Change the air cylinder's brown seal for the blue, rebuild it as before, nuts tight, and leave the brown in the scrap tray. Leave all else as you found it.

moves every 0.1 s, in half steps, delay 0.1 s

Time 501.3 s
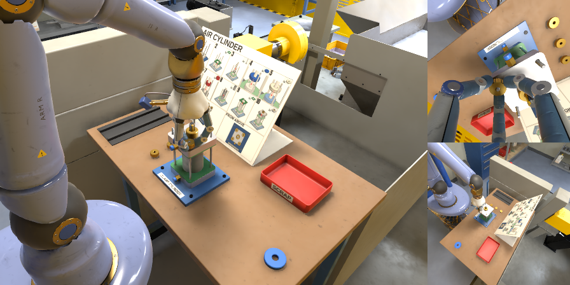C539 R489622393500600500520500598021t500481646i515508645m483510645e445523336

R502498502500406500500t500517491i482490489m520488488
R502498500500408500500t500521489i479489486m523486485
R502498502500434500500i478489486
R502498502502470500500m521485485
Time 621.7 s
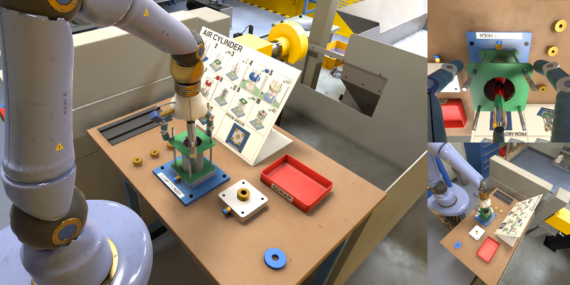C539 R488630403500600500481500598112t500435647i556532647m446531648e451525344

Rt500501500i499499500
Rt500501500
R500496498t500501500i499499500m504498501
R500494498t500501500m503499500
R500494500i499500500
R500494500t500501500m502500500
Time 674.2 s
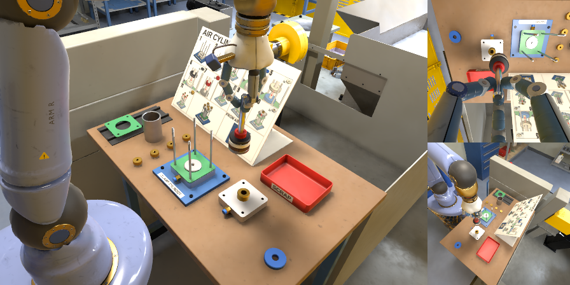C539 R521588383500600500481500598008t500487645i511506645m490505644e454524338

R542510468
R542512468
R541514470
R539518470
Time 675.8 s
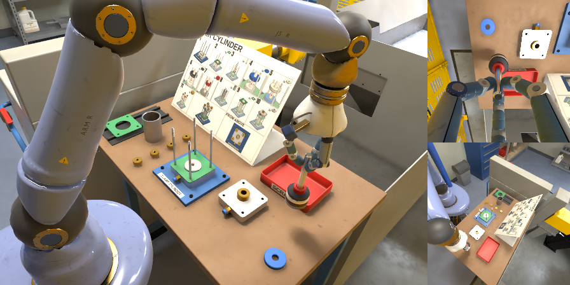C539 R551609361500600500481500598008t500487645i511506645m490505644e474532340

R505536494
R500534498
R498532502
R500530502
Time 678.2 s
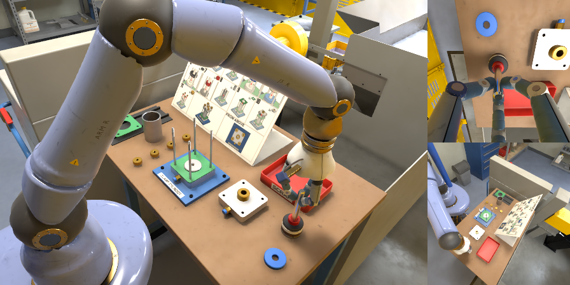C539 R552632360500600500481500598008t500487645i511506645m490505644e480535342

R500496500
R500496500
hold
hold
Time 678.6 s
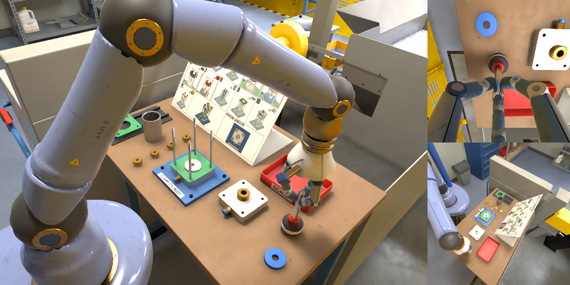C539 R552632360500600500481500598008t500487645i510506645m490505644e480535342

Rt501513493i485489490
Rt501513493
R498500500t501511494i488491492m509495495
Rt500504498i495496497m503498498
R500500500t500499500i501500500m499500500
Rt500499500i501501500m499500500
Rt500499500i502501500m499501500
Rt500499500m499501500
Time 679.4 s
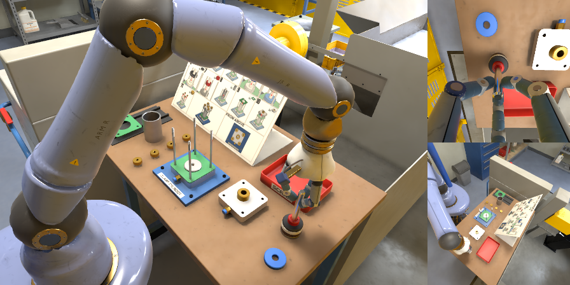C539 R552632360500600500481500598014t500484645i513507645m487506645e480535342

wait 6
Rt500497501i504503499m496503500
Ri506504501m493505502
Ri509506503m491506503
Ri509505503m491506503
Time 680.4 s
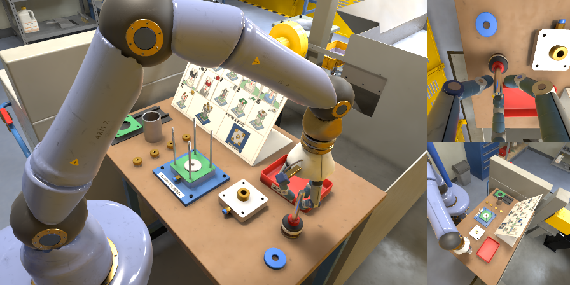C539 R551632360500600500481500598025t500481646i518511646m481511647e480535342

Ri510505503m491506503
Ri510506502m490506502
Ri510506502m490505502
Ri509506501m490505501
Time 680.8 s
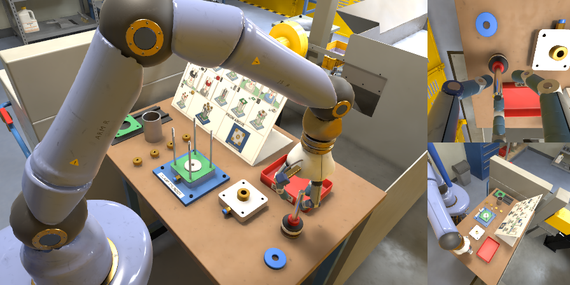C539 R552632360500600500481500598043t500481646i530517650m470518650e480535342

Ri509505501m490506501
Ri508505500m490506501
Ri508504499m490506500
Ri507504499m490506500
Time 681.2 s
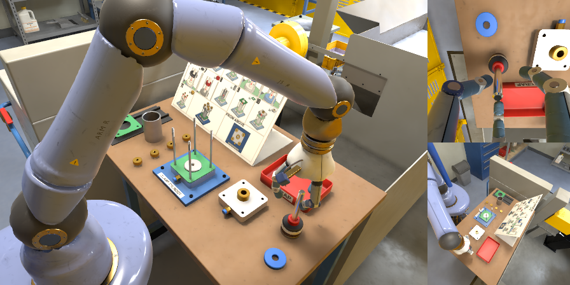C539 R552632360500600500481500598060t500481646i540523650m458524651e480535342

R500500498i507504499m490506499
R500500496504502496500i508504499m490506499
R503500492509504493500i507504499m490506499
R503500490511506489500i507504498m490506498
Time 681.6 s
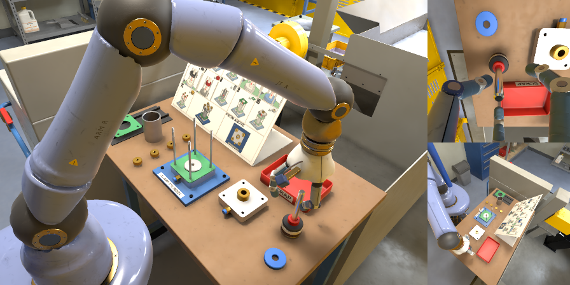C539 R552632359503600503482497598075t500481646i549528649m446531650e479534341

R503500488513506487500i507504498m491505498
R503502486516508486500i506504498m493504498
R504504484518508484500
R504508484520508482500m497502499
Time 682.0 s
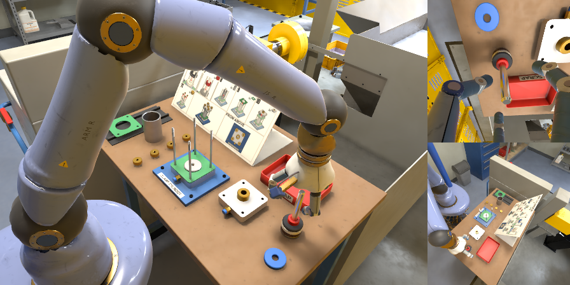C539 R553633357514598514487488598088t500481646i556532647m437536648e475531336

R503512486522508480500m497501500
R505514490524508480500m498501500
R505516494524510480500m498501500
R504516498522510478500m498501500
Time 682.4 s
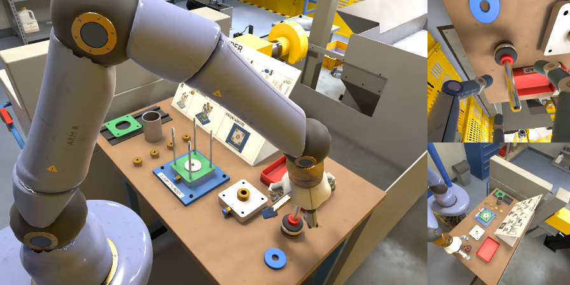C539 R555636355530591529491472596091t500481646i556533646m434538648e472529330

R502518502522510478500m497501499
R500518502524510480500m497502499
R502522502522508482500
R502532504513506487500e531530395
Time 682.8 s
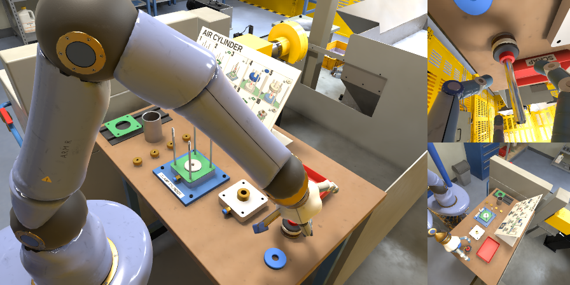C539 R555640356545580540493459591093t500481646i556533646m431540647e473530319

R502520504509504491500m498501500e530548354
R504500502509502493500e516552367
R504496502e512546407
R506502505
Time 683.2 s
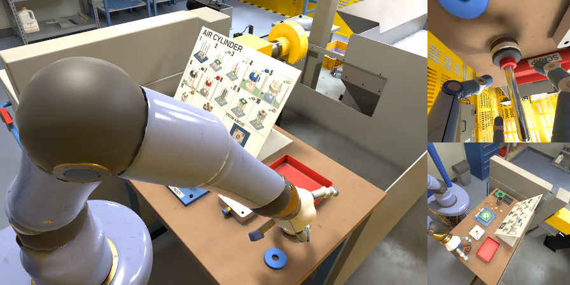C539 R556643357549576542493455589095t500481646i556533646m429541647e478540294

R504506500
R502504500
hold
hold
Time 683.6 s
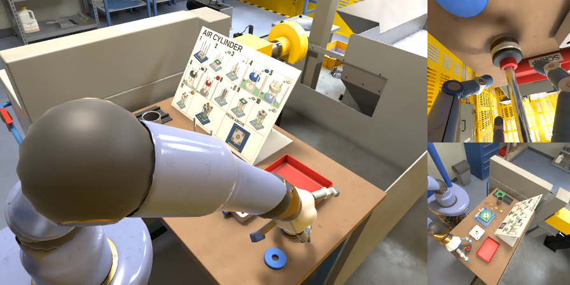C539 R556644357549576543492455589095t500481646i556533646m429541647e479543290

hold
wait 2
R500502500e500502498
Re500504498
R500502500e500504500
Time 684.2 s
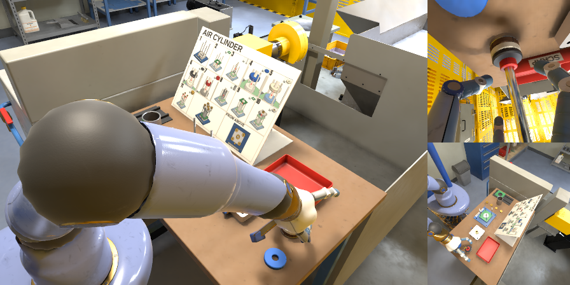C539 R556644357549576543492455589095t500481646i556533646m429541647e479543290

R500504500e500504500
R500506500e500506500
R500506500e500506500
R500506500e500506500
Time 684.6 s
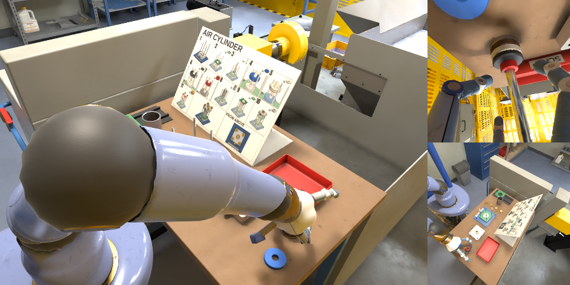C539 R556645357549576543492455589095t500481646i556533646m429541647e479544290

R500506500e500506500
R500508500e500508500
R498508500e498508500
R498508500e498510500
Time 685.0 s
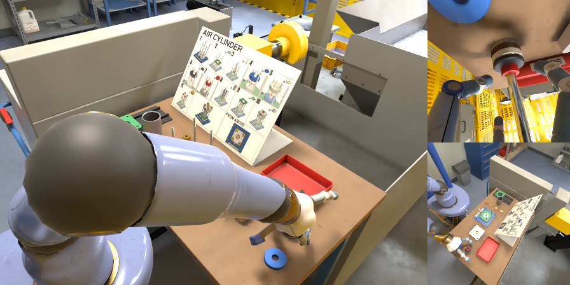C539 R556647357549576543492455589095t500481646i556533646m429541647e479546290

R500508500e500510500
R502510500e502510502
R500510500e500510502
R500510500e500510500
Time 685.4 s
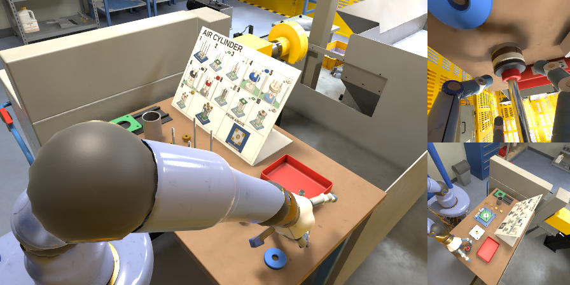C539 R556649357549576543492455589095t500481646i556533646m429541647e479548290

R500510500e500510500
R500510500e500510500
R500510502e500510500
R500508502e500510500
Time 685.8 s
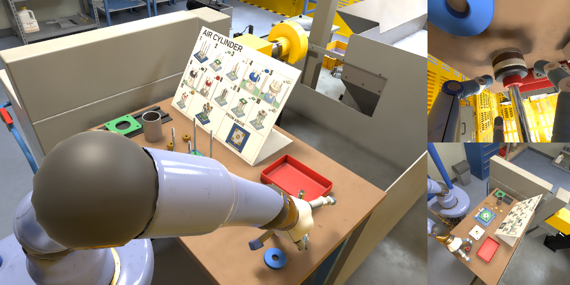C539 R556652357549576543492455589095t500481646i556533646m429541647e479551290

R500508500e500508500
R500508498e500508500
R500508500e500508500
R500508500e500508500
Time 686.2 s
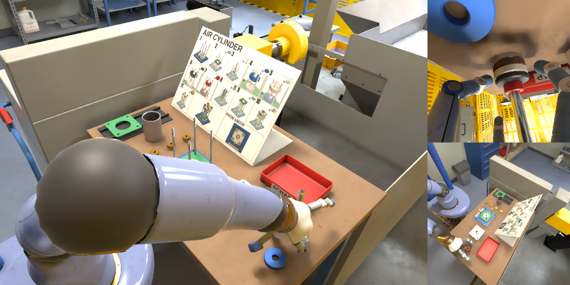C539 R556653357549576543492455589095t500481646i556533646m429541647e479552290

R500508500e500508500
R500506500e500506500
R500504500e500504500
R500504500e500504500
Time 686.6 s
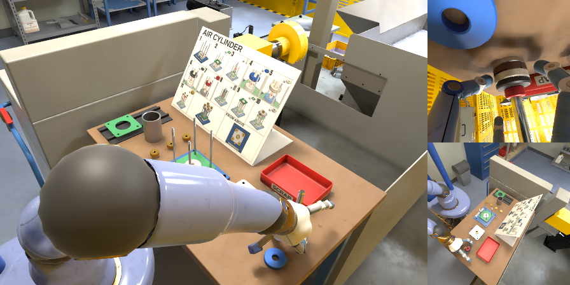C539 R556655357549576543492455589095t500481646i556533646m429541647e479554290

R500504500e500504500
Re500502500
Re500502500
Re500502500
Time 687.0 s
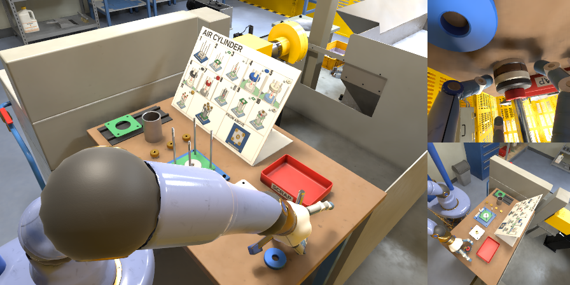C539 R556655357549576543492455589095t500481646i556533646m429541647e479554290

Re500500500
Re500500500
Re500500500
Re500500500
Re500500500
Re500500500
hold
R500500502
R498502502e502504496
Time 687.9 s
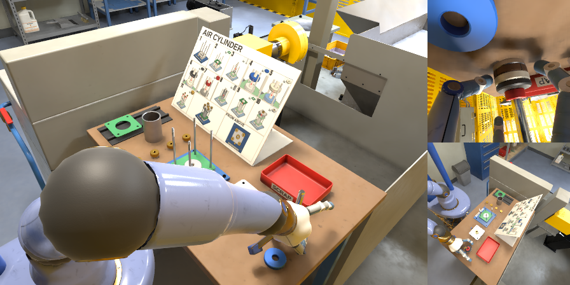C539 R556655357549576543492455589095t500481646i556533646m429541647e479554290

R498502502e502502498
Re502500500
hold
hold
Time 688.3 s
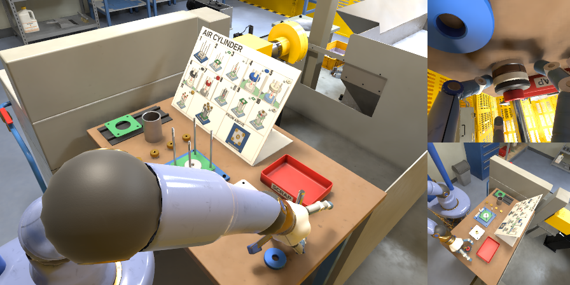C539 R556656357549576543492455589095t500481646i556533646m429541647e480555290

R500500500i499499500
Ri490494501
hold
Ri490494501
Ri490494500
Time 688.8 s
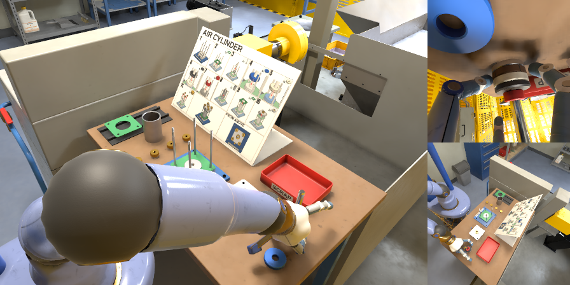C539 R556656357549576543492455589088t500481646i547527647m429541647e480555289

Ri490494500
Ri490494499
Ri490494499
Rt500501500
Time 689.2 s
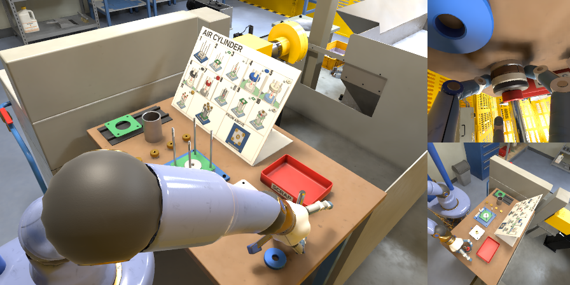C539 R556656358549576543492455589084t500480647i542524647m429541647e480555289

Rt500502500i491494499
Rt500503500i491494499
Rt500504500
Rt500505499i491493499
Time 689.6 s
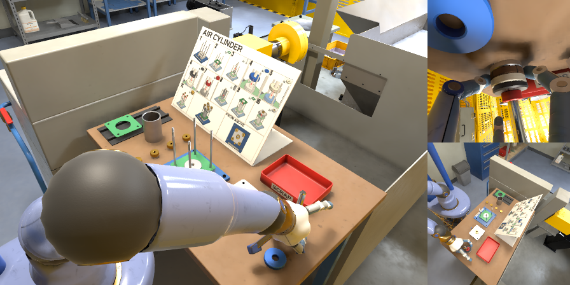C539 R556656357550576543492455589084t500480648i541524647m429541647e480555289

hold
hold
R500498500
R500496500
R500494500e500496498
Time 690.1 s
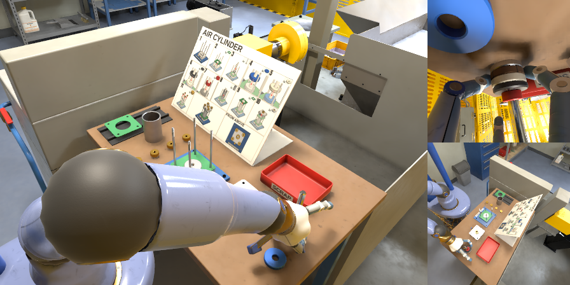C539 R556655357549576543492455589084t500481648i542524647m429541647e479554290

R500490500e503494494
R500490500e500490498
R498490502e500490502
R498490502e498488504
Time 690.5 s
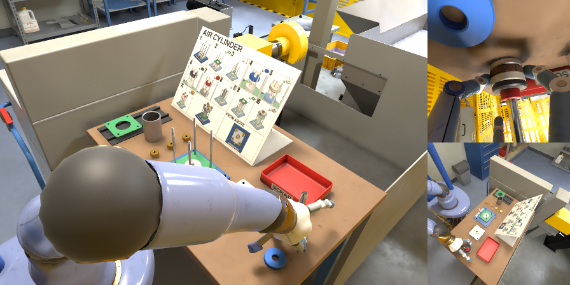C539 R556654357550576543492455589084t500480648i542523648m429541647e480553289

R498488500e498488502
R498488500e498490502
R498490500e500490502
R500492500e500490504
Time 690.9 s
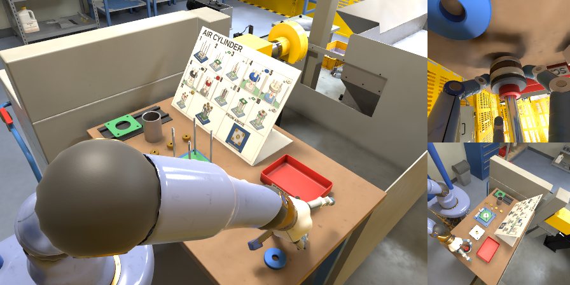C539 R556652357550576543492455589084t500480648i542523648m429541647e480551289

R498492500e500492504
R498494500e500494504
Re499496506
Re499498506
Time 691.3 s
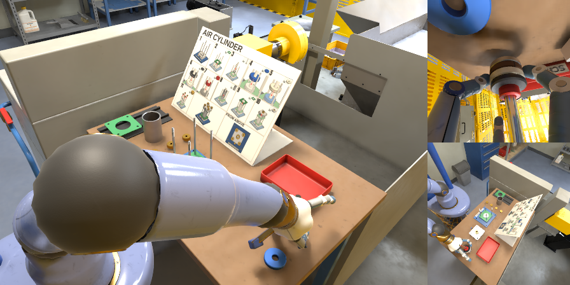C539 R556651357550576543492455589084t500480648i541523648m429541647e480550289

Re499498506
Re500498504
Re500498504
Re500498504
Re499498506
Re499498506
Re500498504
R498500500e500500504
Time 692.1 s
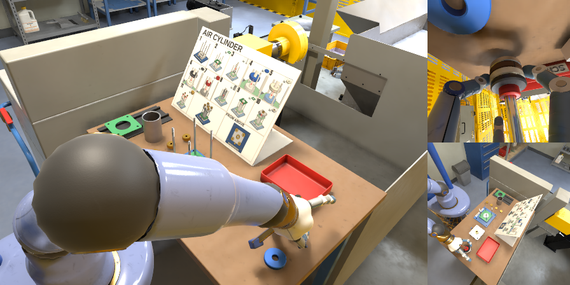C539 R556651357550576543492455589084t500480648i541523648m429541647e480550289

R498502500e500502504
R498504500e499502506
R498506500e499504506
R498506500e499506506
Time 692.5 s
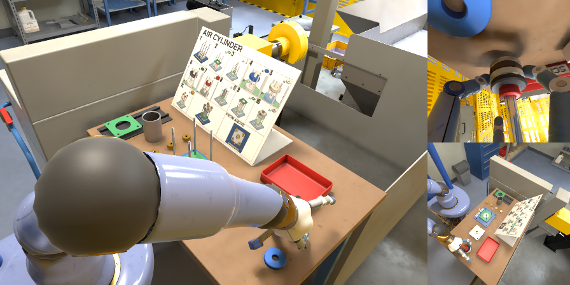C539 R556652357550576543492455589084t500480648i541523648m429541647e480551289

R498506500e500506504
R498506500e500506504
R498508500e499506506
R498508502e499506506
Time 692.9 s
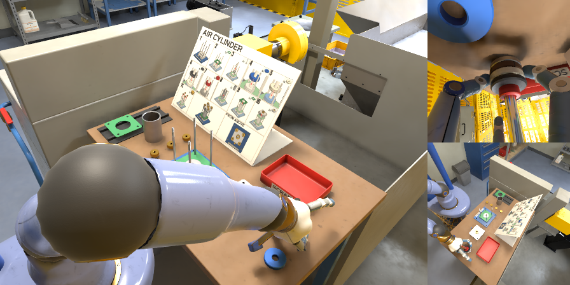C539 R556654357550576543492455589084t500480648i541523648m429541647e480553289

R498506502e499506506
R498506500e500506504
R498504498e500504504
R498504500e500504504
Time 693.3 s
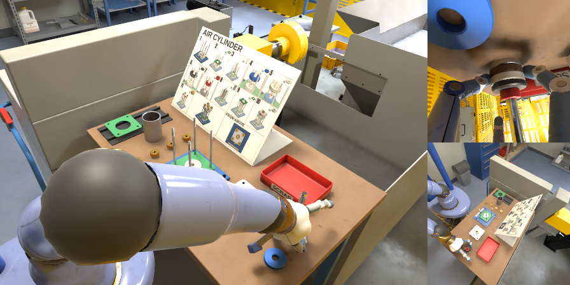C539 R556655357550576543492455589084t500480648i541523648m429541647e480554289

Re500502502
Re500500502
R500500500e502500500
Re502502500
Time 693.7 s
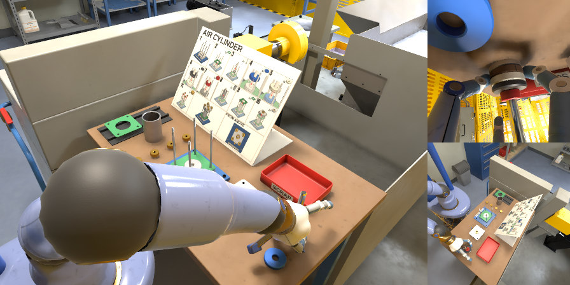C539 R556655358549576543492455589083t500480648i541523648m429541647e480554289

Re500502500
Re500500502
Re500500502
Re502502500
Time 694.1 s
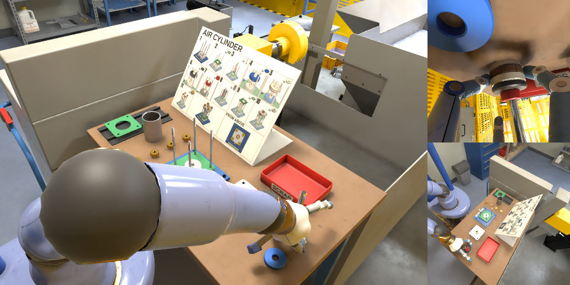C539 R556655358549576543492455589083t500480648i541523648m429541647e479554290

R500498500t500501498i510506500
Rt500501497
Ri510506500
R500500500t500502497i507504499
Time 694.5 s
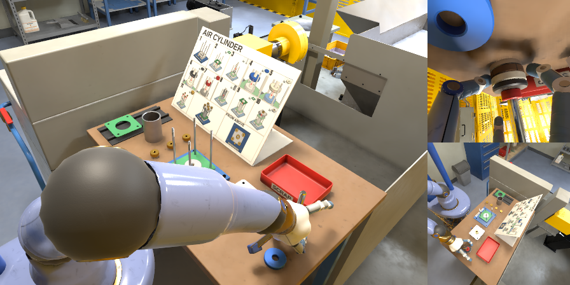C539 R556655357549576543492455589090t500480646i550529648m429541647e479554290

Rt500502499i502501500
Rt500502500i499500500
Rt500504501i498499500
Rt500506501
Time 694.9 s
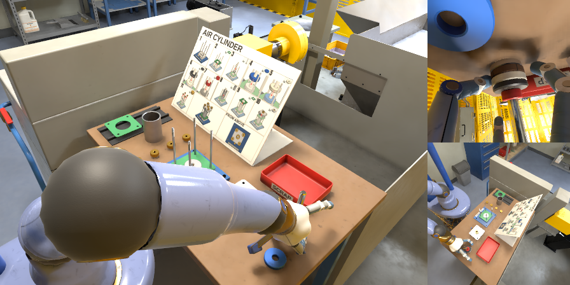C539 R556655357549576543492455589090t500482645i551530648m429541647e479554290

hold
Rt500502501
Rt500497502
Rt500494501
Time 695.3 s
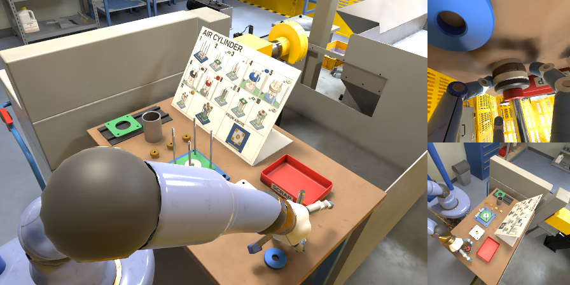C539 R556655357549576543492455589088t500485647i551529647m429541647e479554290

Rt500494499
Rt500496499
Rt500500499
R502498498i501500499e497492510
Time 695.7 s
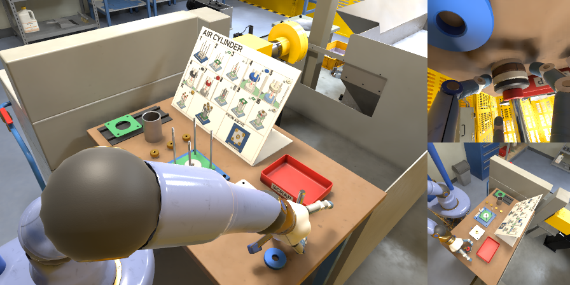C539 R556655358549576543492455589092t500479647i551529647m429541647e480554290

R502496498e496488518
R500496500t500501500e496488516
Re497492512
hold
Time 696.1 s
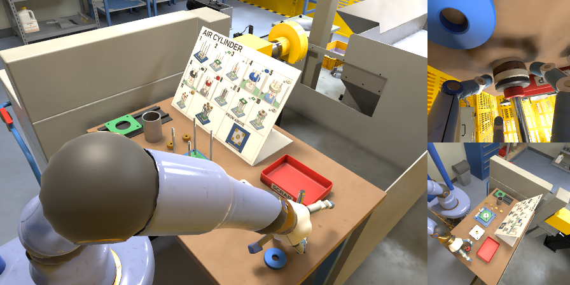C539 R556655357549576543492455589091t500481646i552529647m429541647e479552293

hold
hold
Ri490495500
hold
Ri490495500
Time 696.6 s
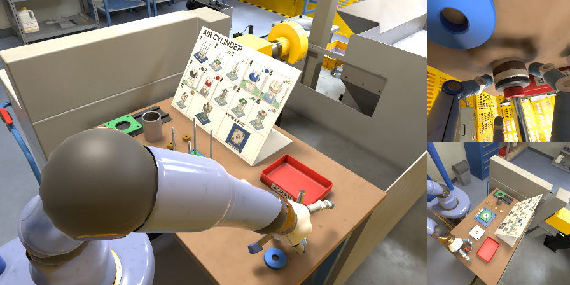C539 R556655357549576543492455589086t500481646i545526647m429541647e479552293

Ri491495500
R500498500i491494499
Ri491494499e500498502
Rt500501500i491494499e500500500
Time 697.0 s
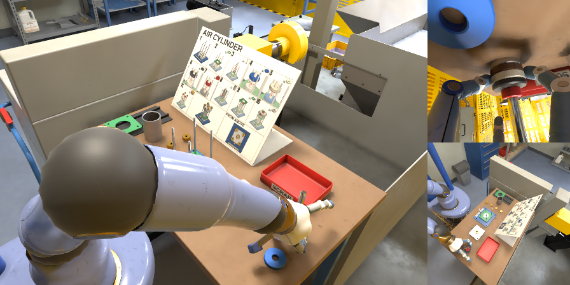C539 R556655357549576543492455589083t500480647i540523647m429541647e479552293

Rt500502500i491494499e500500500
R500500500t500503499e500500500
Rt500505499i491494499e500500500
Rt500506498
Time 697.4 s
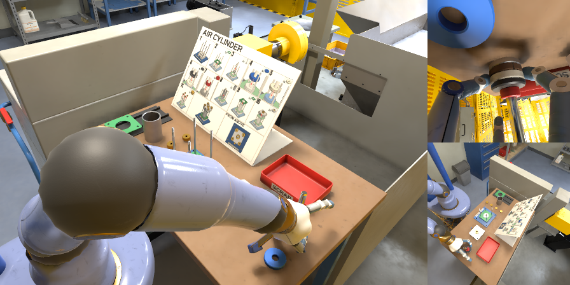C539 R556655357549576543492455589082t500480647i539523647m429541647e479552293

Rt500507497
Ri491493499
R500498500
R500496500
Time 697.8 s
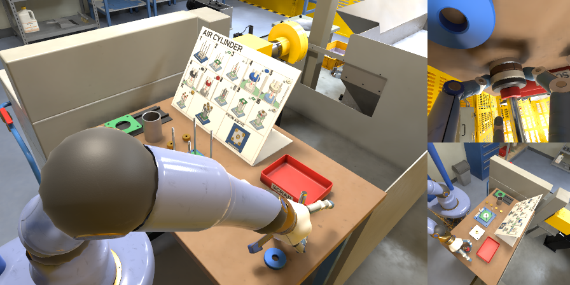C539 R556655357549576543492455589082t500481647i539523647m429541647e478552294

R500494500e502496498
R500492500e503496492
R500492500e500494496
Re498494502
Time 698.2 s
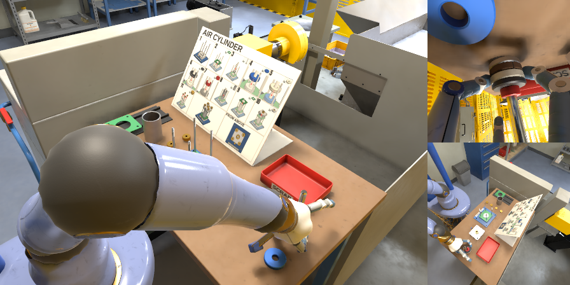C539 R557653357549576543492455589082t500481647i540522647m429541647e479551293

hold
R498498500
hold
hold
Rt500500499i494498499
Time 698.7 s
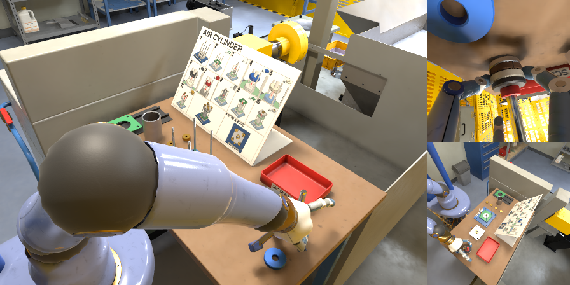C539 R556653357550576543492455589082t500481647i540522647m429541647e479551293

Rt500500499i493498499
Rt500501500
Rt500505499
hold
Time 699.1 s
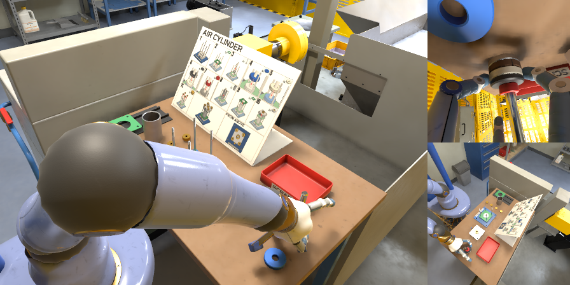C539 R556653357550576543492455589083t500478647i539523647m429541647e479550293

Rt500507499i494496499
hold
hold
hold
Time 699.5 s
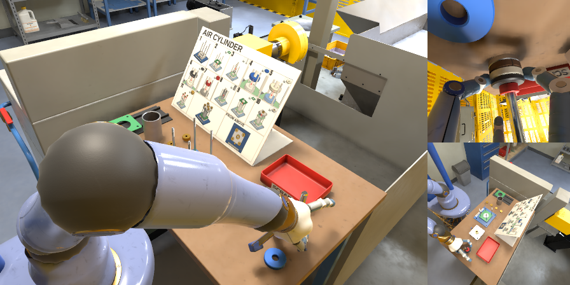C539 R556653357550576543492455589083t500480648i539524647m429541647e479550293

Re500500500
Re500500500
R498502500e500502502
R498504500e500502502
